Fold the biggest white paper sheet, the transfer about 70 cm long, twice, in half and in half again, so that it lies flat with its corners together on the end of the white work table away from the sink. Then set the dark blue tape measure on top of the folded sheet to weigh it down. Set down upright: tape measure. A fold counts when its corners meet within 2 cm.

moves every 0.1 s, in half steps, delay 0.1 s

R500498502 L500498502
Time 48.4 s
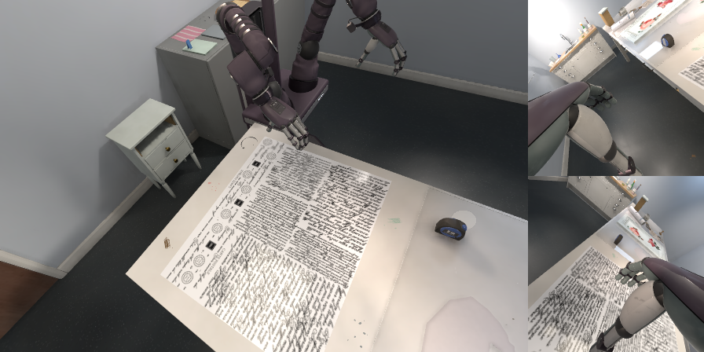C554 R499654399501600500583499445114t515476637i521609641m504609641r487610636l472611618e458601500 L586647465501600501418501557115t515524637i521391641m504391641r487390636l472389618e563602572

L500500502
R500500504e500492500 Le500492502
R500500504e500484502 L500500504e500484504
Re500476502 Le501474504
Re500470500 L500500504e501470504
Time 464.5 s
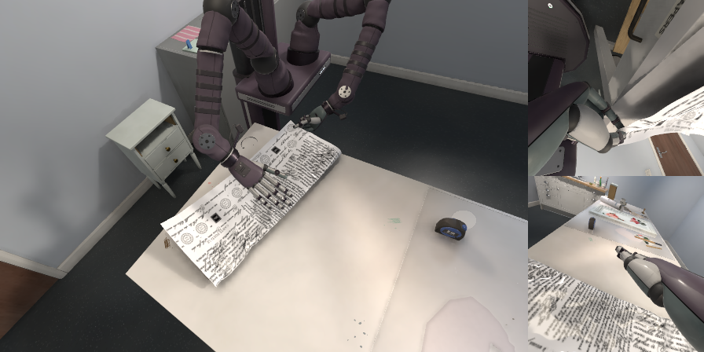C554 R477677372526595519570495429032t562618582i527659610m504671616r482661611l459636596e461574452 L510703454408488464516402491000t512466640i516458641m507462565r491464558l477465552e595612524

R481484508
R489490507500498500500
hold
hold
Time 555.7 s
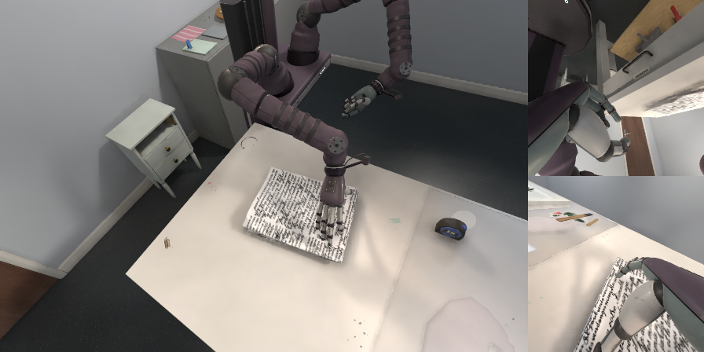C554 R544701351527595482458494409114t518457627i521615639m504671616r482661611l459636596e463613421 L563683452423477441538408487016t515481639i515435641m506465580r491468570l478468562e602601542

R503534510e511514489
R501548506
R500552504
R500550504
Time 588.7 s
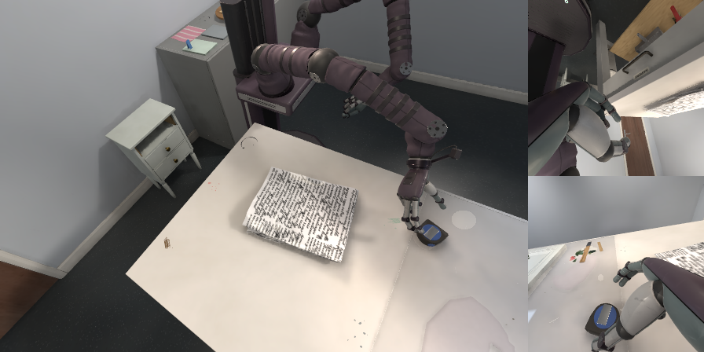C554 R602690333541572443419499441102t515484640i524600641m507600641r491532570l478531563e533618432 L563683452423477441538408487016t515481639i515435641m506465580r491468570l478468562e602601541

R512544485
R510544487
R509542489500498498500
R507540491
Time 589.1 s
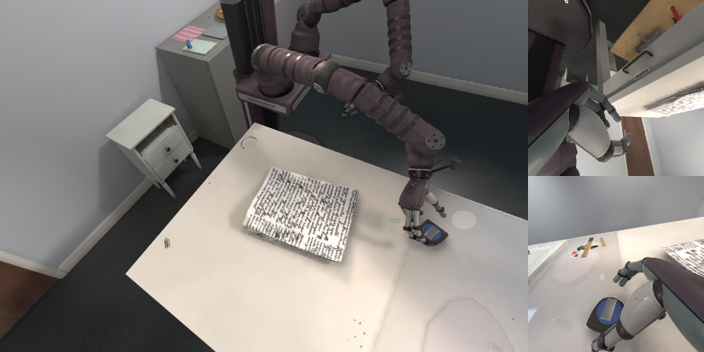C554 R605698330541572444420499440102t515484640i524600641m507600641r491532570l478531563e536627431 L563683452423477441538408487016t515481639i515435641m506465580r491468570l478468562e602601541

R505538495
R502534496
R502528500
R500516502
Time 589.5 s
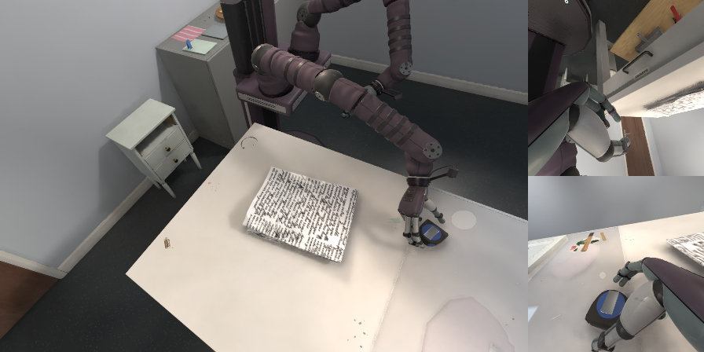C554 R606705328542572444420500440102t515484640i524600641m507600641r491532570l478531563e537634431 L563683452423477441538408487016t515481639i515435641m506465580r491468570l478468562e602601541

hold
hold
hold
Rt500505500i500495500m500495500
hold
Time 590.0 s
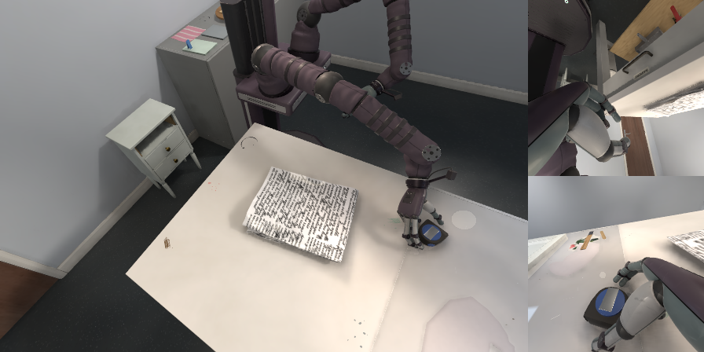C554 R606706328542572444420500440099t515485640i524599641m507600641r491532570l478531563e537635431 L563683452423477441538408487016t515481639i515435641m506465580r491468570l478468562e602601541

Rt500505500i500495500m500495500
Rt500505500i500495500m500495500
Rt500505500i500495500m500495500
Rt500505500i500495500m500495500
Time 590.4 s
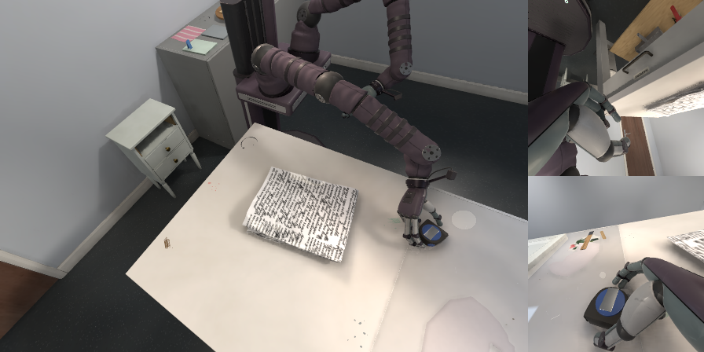C554 R606706328542572444420500440087t515491640i524593641m506593641r491532570l478531563e537635431 L563683452423477441538408487016t515481639i515435641m506465580r491468570l478468562e602601541

Rt500504500i500495500m500495500
Rt500505500i500495500m500495500
Rt500505500i500495500m500495500
Rt500505500i500495500m500495500
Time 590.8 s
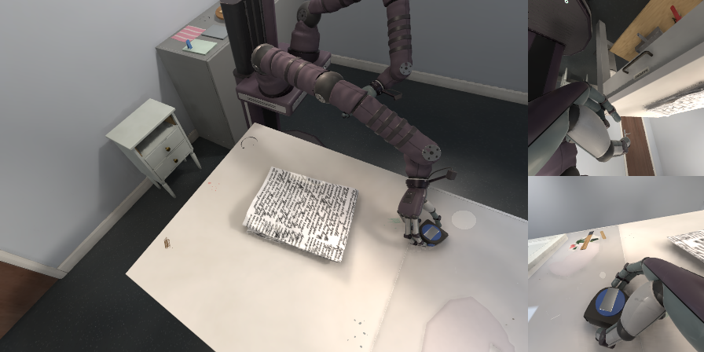C554 R606706328542572444420500440074t515497640i524586641m506587641r491532570l478531563e537635431 L563683452423477441538408487016t515481639i515435641m506465580r491468570l478468562e602601541

Rt500504500i500495500m500495500
Rt500504500i500495500m500495500
Ri500495500m500495500
Rt500498500i500499500m500495500
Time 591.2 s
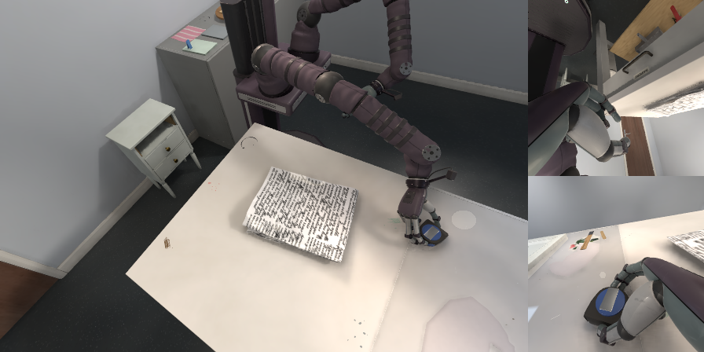C554 R606706328542572444420500440064t515501640i524580641m506580641r491532570l478531563e537635431 L563683452423477441538408487016t515481639i515435641m506465580r491468570l478468562e602601541

Rt500502500i500499500m500498499
Rt500510500i499496499m500497498r500500497l500501498
Rt501517500i499493499m500495498r500500496l500500497
Rt501516500i499492499m500493499l500500497
Rt501517499i499491499m500491499r500500496l500500497
Rl500501497
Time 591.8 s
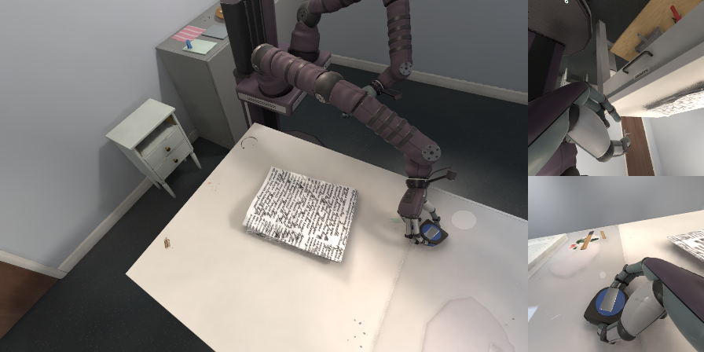C554 R606706328542572444420500440062t515503640i524580640m506580640r491532567l478532560e537635431 L563683452423477441538408487016t515481639i515435641m506465580r491468570l478468562e602601541

R500496502r500501497l500501497
R500492502r500501497l500501497
R500488502
R498482502t500516499r500501497l500501497
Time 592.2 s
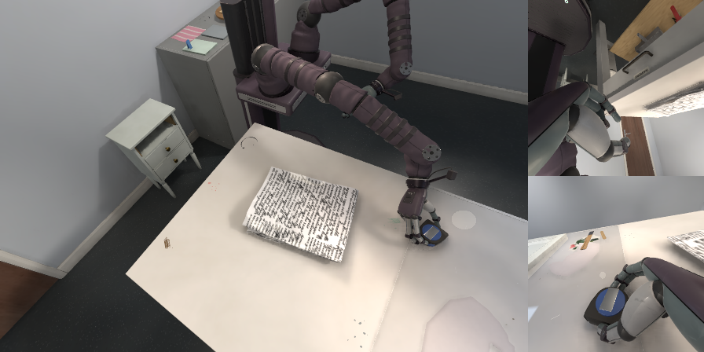C554 R606706328542572444420500440061t515503640i523580641m506579641r491533563l478533556e537635431 L563683452423477441538408487016t515481639i515435641m506465580r491468570l478468562e602601541

R498480502
Rr500501497
Ri500491499r500501498l499501499
hold
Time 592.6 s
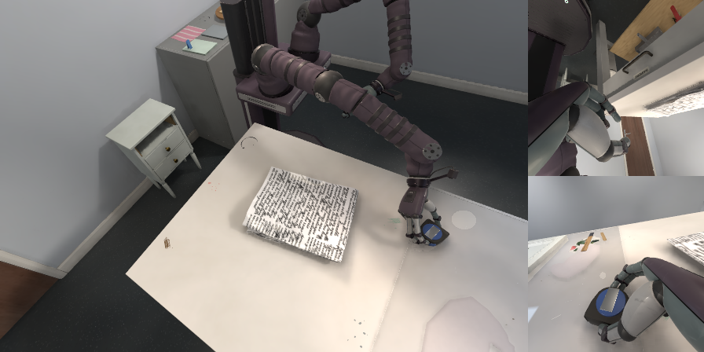C554 R606704328542572444420500440061t514503640i523580641m506580641r491534559l478534553e537634431 L563683452423477441538408487016t515481639i515435641m506465580r491468570l478468562e602601541

R500494504t502516500r499502499l499502499
hold
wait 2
R497494506
Rt503517499
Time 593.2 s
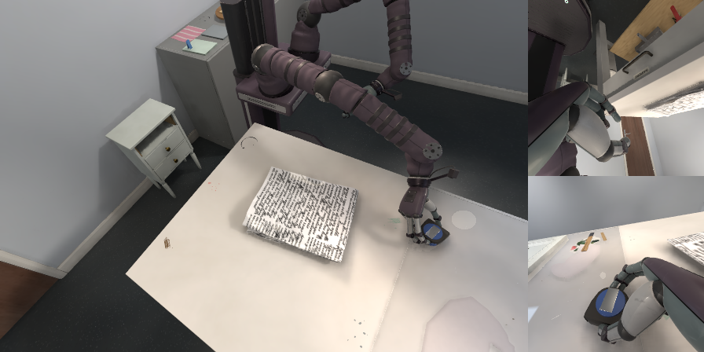C554 R606704328542572444420500440061t514503640i524579641m507579641r490537557l477536552e537634431 L563683452423477441538408487016t515481639i515435641m506465580r491468570l478468562e602601541

hold
hold
hold
hold
hold
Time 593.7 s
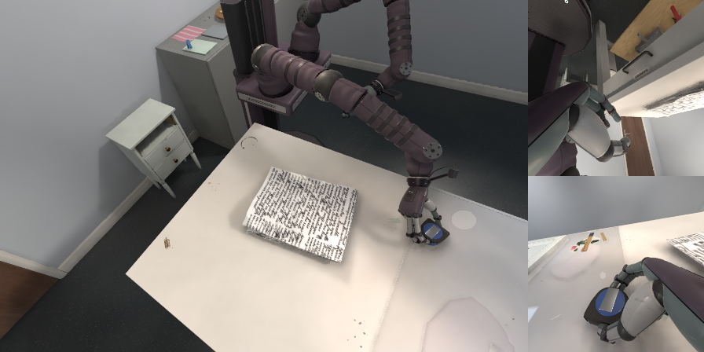C554 R606704328542572444420500440061t515503640i524579641m507579641r490537557l477536552e537633431 L563683452423477441538408487016t515481639i515435641m506465580r491468570l478468562e602601541

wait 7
R494496513500506500500
R489494525500510500500
R484494534500516500500
R477492539498518500500
R474496545500522502500
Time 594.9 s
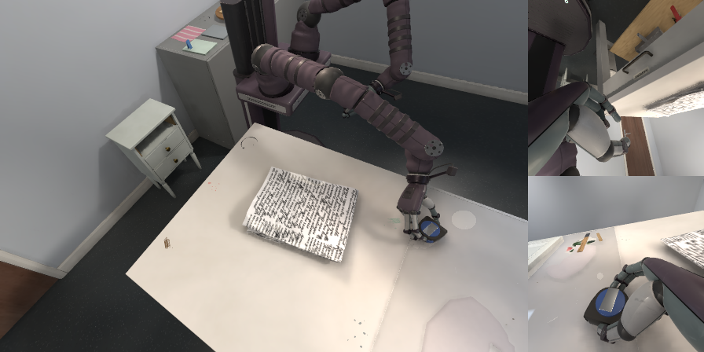C554 R604704331539572442417500444061t515503640i524579641m507579641r490537557l477536552e537631432 L563683452423477441538408487016t515481639i515435641m506465580r491468570l478468562e602601541

R474494547500524502500
R474494551500526500500
R472496551500528500500
R470496551500528500500
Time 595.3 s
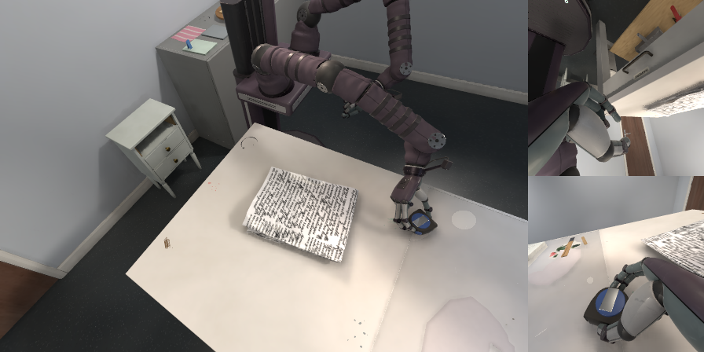C554 R599703340529571436409500458061t515503640i524579641m507579641r490537557l477536552e539625434 L563683452423477441538408487016t515481639i515435641m506465580r491468570l478468562e602601541

R470498551500528500500
R470498551500526500500
R474496549500526500500
R475498543500524500500
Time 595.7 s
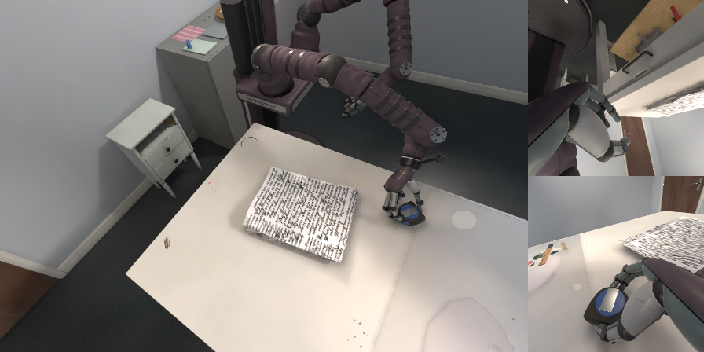C554 R594704347520571433404500471061t515503640i524579641m507579641r490537557l477536552e540623435 L563683452423477441538408487016t515481639i515435641m506465580r491468570l478468562e602601541

R477498539500522500500
R479500536502518500500
R482500530502516502500
R488504519500510502500
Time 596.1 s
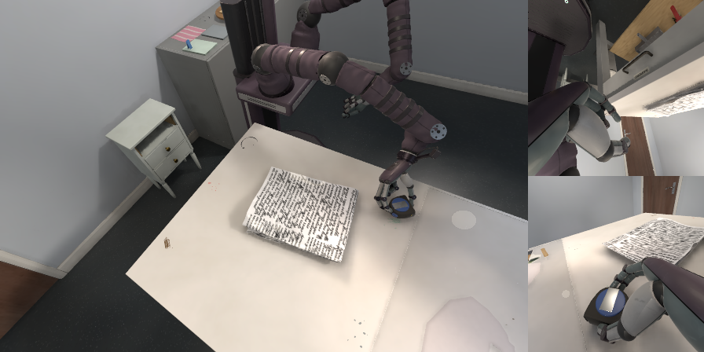C554 R588704354510572431401500486061t515503640i524579641m507579641r490537557l477536552e541621437 L563683452423477441538408487016t515481639i515435641m506465580r491468570l478468562e602601541

R495508509
R498508504500502500500
R498506504
R498504504
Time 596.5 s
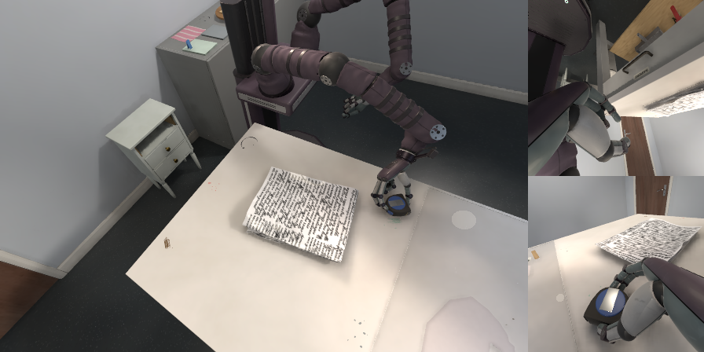C554 R587706356507572430401499489061t515503640i524579641m507579641r490537557l477536552e541623437 L563683452423477441538408487016t515481639i515435641m506465580r491468570l478468562e602601541

hold
hold
hold
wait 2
R500496502
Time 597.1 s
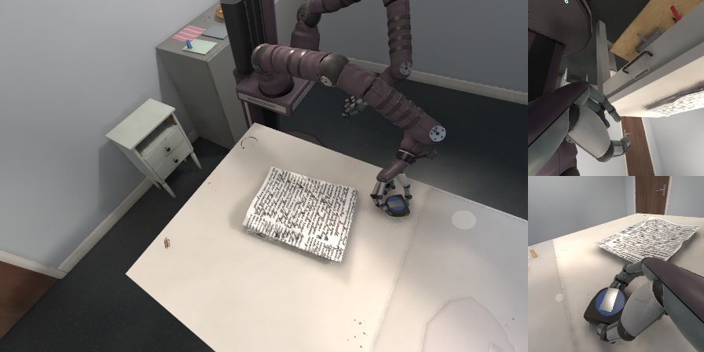C554 R587707356507572431401499489061t515503640i524579641m507579641r490537557l477536552e541623437 L563683452423477441538408487016t515481639i515435641m506465580r491468570l478468562e602601541

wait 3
R498498502t501508500i499495499m500496499
Rt499500500i500500501m500499500
Rt500498500i500502500m500502500
Rt500496500i500504500m500504500
Rt500491500i500511499m500511500r500498503l500499502
Rt500481499i500520499m500520499r500498506l501498505
Rt500485500i500516500r501498506l501498505
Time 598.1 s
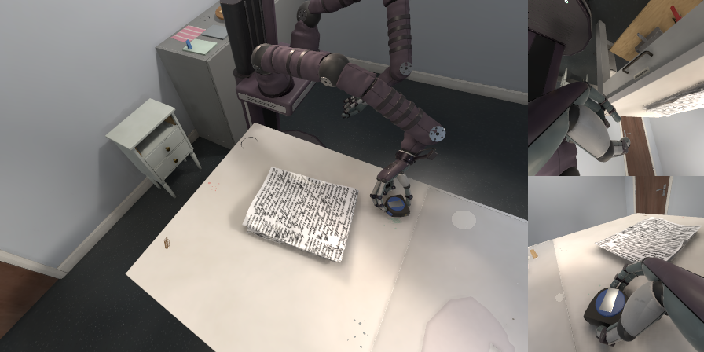C554 R587707355507572431401499489072t515497640i524585641m507584641r490536558l477536552e541624437 L563683452423477441538408487016t515481639i515435641m506465580r491468570l478468562e602601541

Rm500509500r501499507l500499506
Rt501500500m500502500r501498506l500498505
Rt500501500r500498505l500498504
R500488504r500499503l501498503
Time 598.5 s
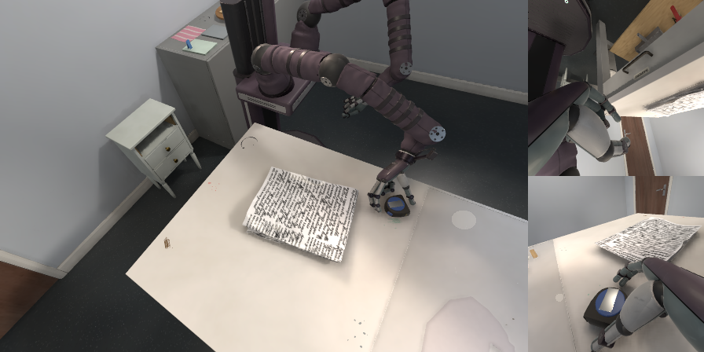C554 R587707355507572431401499489102t515483640i524601641m507601641r491533568l477533561e541624437 L563683452423477441538408487016t515481639i515435641m506465580r491468570l478468562e602601541

R500470504
R500456502l500500501
R500454502
R500462502500494500500e495470507
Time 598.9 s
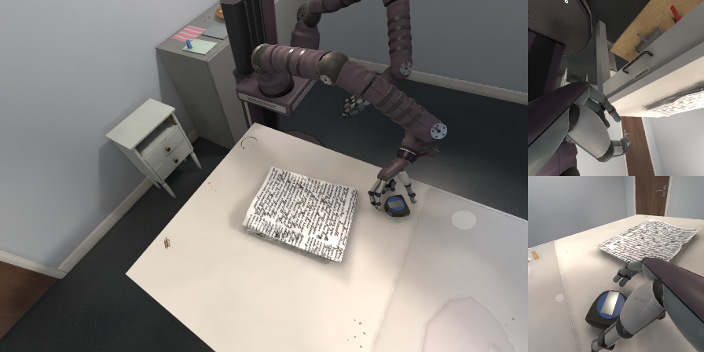C554 R587703356507572431401499489103t515483640i524601641m507601640r491532570l478531563e541621437 L563683452423477441538408487016t515481639i515435641m506465580r491468570l478468562e602601541

R498474504500486500500
R496480501498478500500
R496488501500476500500
R496488501500474500500
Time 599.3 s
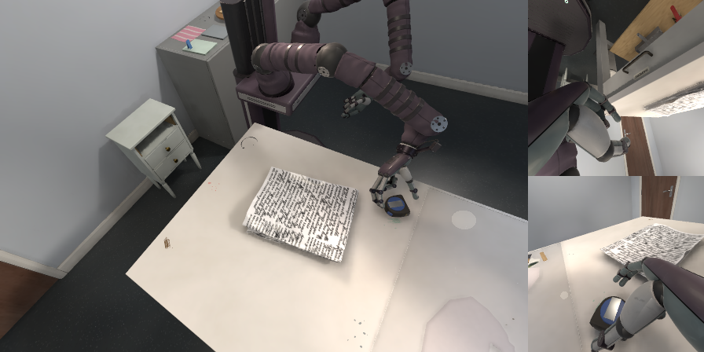C554 R587698355513572431402499480103t515483640i524601641m507601640r491532570l478532563e537612438 L563683452423477441538408487016t515481639i515435641m506465580r491468570l478468562e602601541

R496488501500472500500
R496488501500470500500
R496490501500470498500
R496492500500468500500
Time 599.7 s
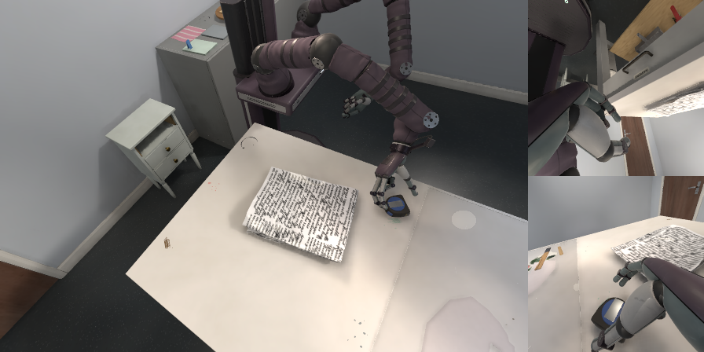C554 R588696355523572434406499466103t515483640i524601641m507601640r491532570l478532563e534607438 L563683452423477441538408487016t515481639i515435641m506465580r491468570l478468562e602601541

R496492500498468500500
R496492500498466500500
R496492500500466500500
R496494500500466500500
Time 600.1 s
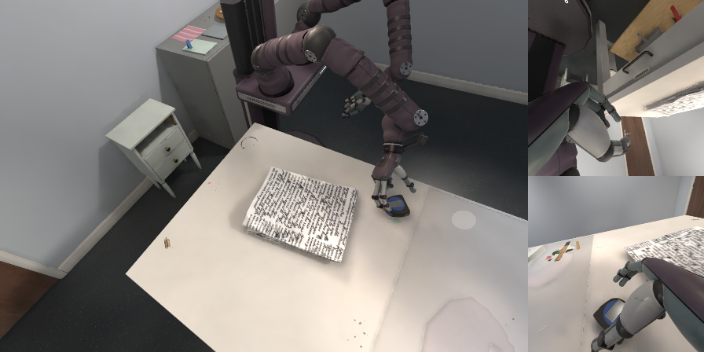C554 R588695355538571441416499446103t515483640i524601641m507601640r491532570l478532563e527599438 L563683452423477441538408487016t515481639i515435641m506465580r491468570l478468562e602601541

R498494500500466500500
R498496500500464498500
R498496500500464498500
R496496500500464500500
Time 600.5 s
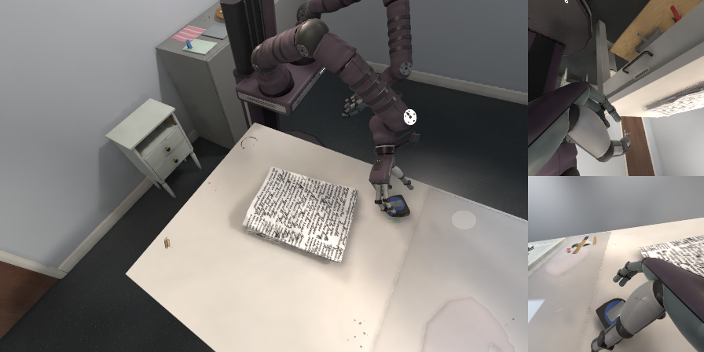C554 R588695355550571450430500429103t515483640i524601641m507601640r491532570l478532563e521595437 L563683452423477441538408487016t515481639i515435641m506465580r491468570l478468562e602601541

R498498502500464500500
R498498500500464500500
R498498498500464498500
R498498498498464498500
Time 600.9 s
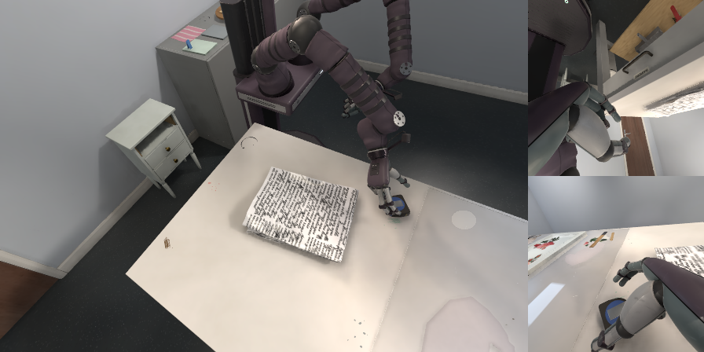C554 R589695355558571461445500417103t515483640i524601641m507601640r491532570l478532563e518593437 L563683452423477441538408487016t515481639i515435641m506465580r491468570l478468562e602601541

R498498498498466500500
R500500500500466500500
R500500498500466500500
R498502498500466498500
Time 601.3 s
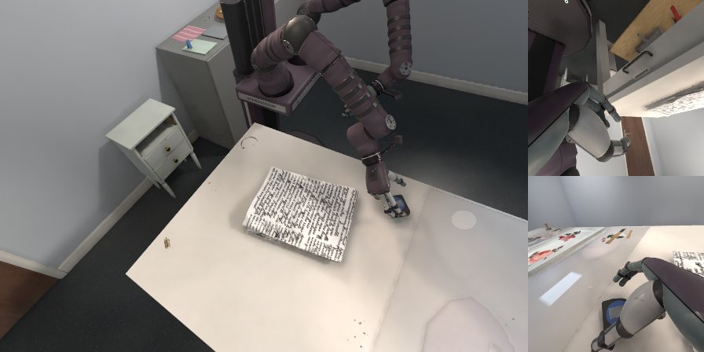C554 R589695355566571476467500406103t515483640i524601641m507601640r491532570l478532563e513592435 L563683452423477441538408487016t515481639i515435641m506465580r491468570l478468562e602601541

R498502500500468498500
R498504500500468500500
R500504500500470500500
R500506498498470500500
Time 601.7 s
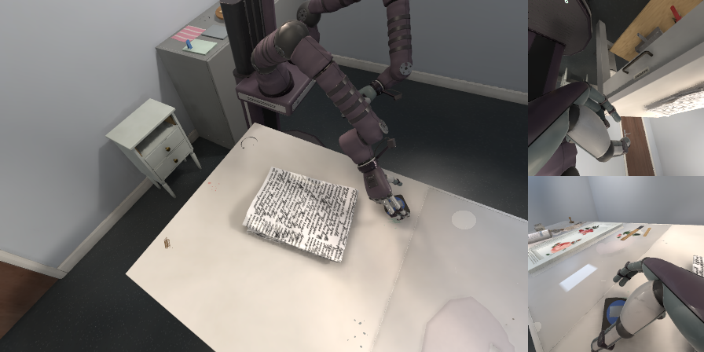C554 R589696355570571489484500401103t515483640i524601641m507601640r491532570l478532563e508593432 L563683452423477441538408487016t515481639i515435641m506465580r491468570l478468562e602601541

R500506498498472498500
R500506498500474498500
R500504498500476498500
R500510498500480498500
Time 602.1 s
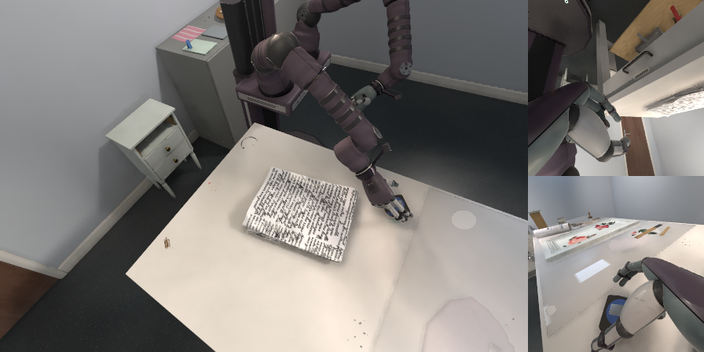C554 R590698355571571501502500400103t515483640i524601641m507601640r491532570l478532563e501598427 L563683452423477441538408487016t515481639i515435641m506465580r491468570l478468562e602601541

R498522498
R498534498
R500542502
R500538504
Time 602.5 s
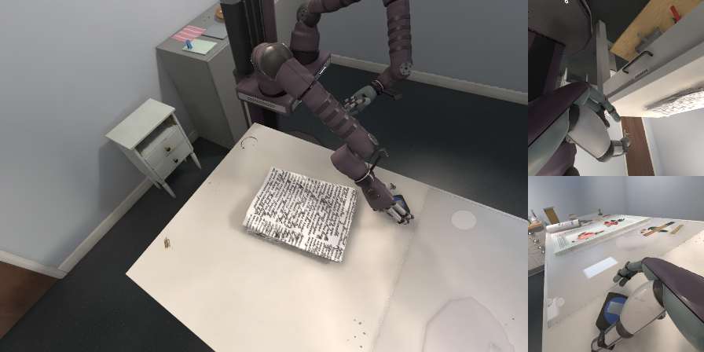C554 R590702355571570508510500401103t515483640i524601641m507601640r491532570l478532563e496605422 L563683452423477441538408487016t515481639i515435641m506465580r491468570l478468562e602601541

R498522502
hold
hold
hold
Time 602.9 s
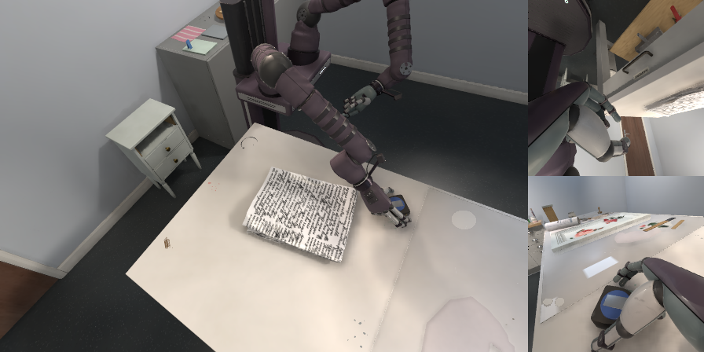C554 R590707355571570507510500401103t515483640i524601641m507601640r491532570l478532563e496607421 L563683452423477441538408487016t515481639i515435641m506465580r491468570l478468562e602601541

R501500504t500505500i500496500m500495500
hold
R501500504i500496500m500495500
Rt500504500i500496500m500495500
Rt500504500i500496500m500495500
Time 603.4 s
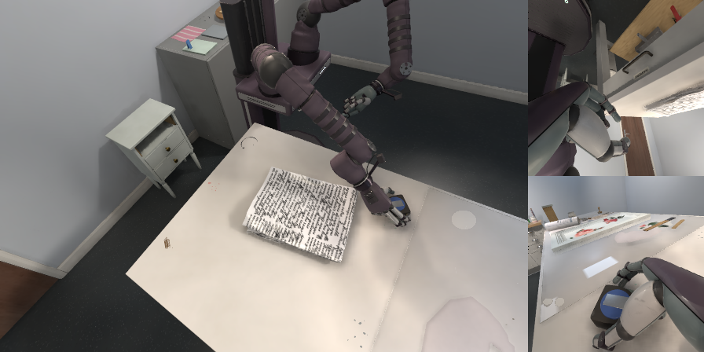C554 R590707355571570507510500401093t515488640i524596641m507595640r491532570l478532563e496607421 L563683452423477441538408487016t515481639i515435641m506465580r491468570l478468562e602601541

Ri500496500m500495500
Rt500503500i500496500m500495500
Rt500503500i500496500m500495500
Rt500503500i500496500m500495500
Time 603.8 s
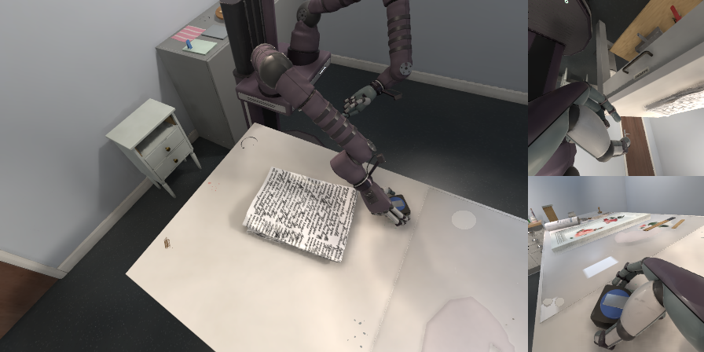C554 R590707355571570507510500401082t515493640i524591641m506589640r491532570l478532563e496607421 L563683452423477441538408487016t515481639i515435641m506465580r491468570l478468562e602601541

Rt500503500i500495500m500495500
Rt500504500i500495500m500495500
Rt500504500i500495500m500499500
Rt500504500i500495500m500501500
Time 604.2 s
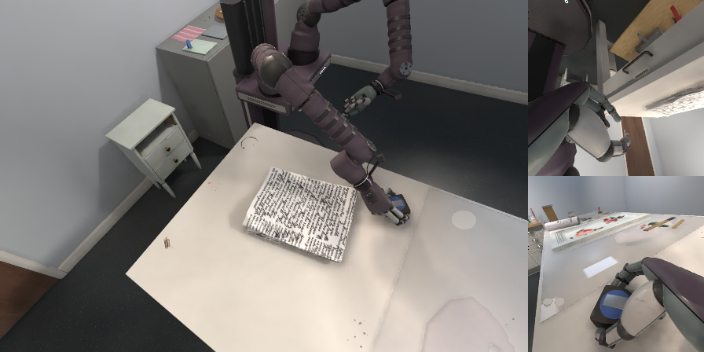C554 R590707355571570507510500401071t515498640i524584641m506583641r491532570l478532563e496607421 L563683452423477441538408487016t515481639i515435641m506465580r491468570l478468562e602601541

R500494504t500504500i500495500
R500492504t500501500i500499500m500499500
R500488504t500506500i499497499m500495499r500500499l500500499
R500484502t501512501i499494499m500493499r500500496l500500497
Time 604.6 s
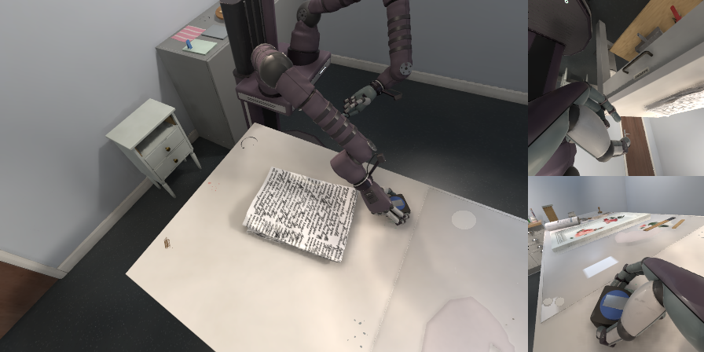C554 R590706355571570507510500401069t515499640i524583641m506583640r491532570l478532563e496607421 L563683452423477441538408487016t515481639i515435641m506465580r491468570l478468562e602601541

R500486502t501516500i499491498m500492498
Ri500492499m500493499r500500496l500501497
Rt502516500i500491499m500491499r500501496l500501497
Rl500501497
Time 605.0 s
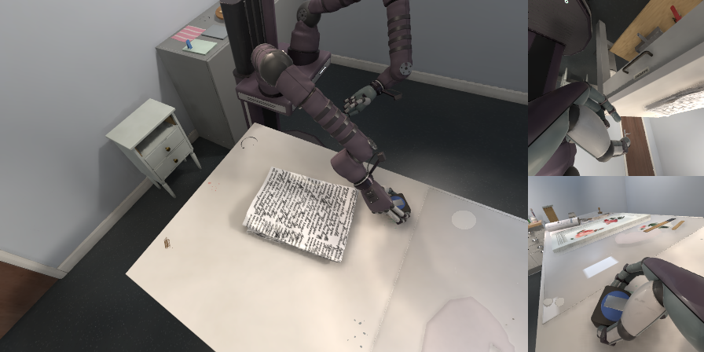C554 R590705355571570507510500401067t514500640i524582640m506582640r491532565l478532559e496606422 L563683452423477441538408487016t515481639i515435641m506465580r491468570l478468562e602601541

Ri499491499r500501497l500501497
R500496504500500502500r500501497l500501497
R500496504499500506500
R500492504499500512500r500501497l500501497
